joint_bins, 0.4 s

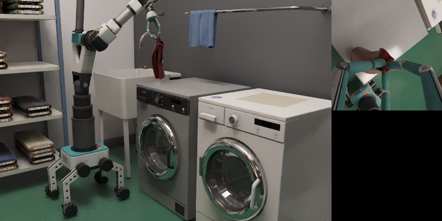R joints 145 25 -121 82 -68 112 11, 521 -202 1180, 0 -48 -88, -87 -44 24, 7, tips 0 -9 199, 1 5 197, -16 6 199. Torso joints 280. Base. Camera -953 -2278 1242, 58 78 -23, 80 -60 0

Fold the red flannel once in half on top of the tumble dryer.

134 97 104 129 122 134 130 0 128 128 128 128 128 128 128 128 128 127 128 128 128
